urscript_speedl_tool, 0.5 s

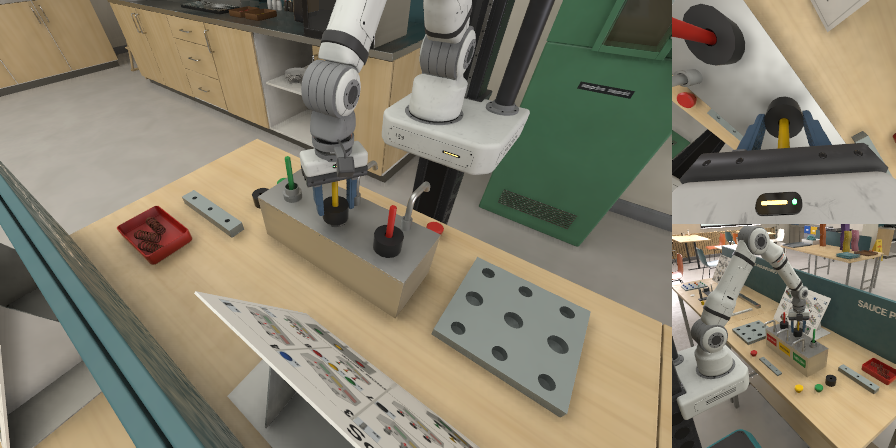R -8 391 454, 1 100 0, -95 1 -30, 52. Base. Camera 556, -1 70 72, 100 2 0

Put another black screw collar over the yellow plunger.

speedl(in_tool([0.001, 0.001, 0.000, 0.02, 0.00, 2.00]), a=5)
rq_move(158)
set_base([0.000, 0.000, 0.000])
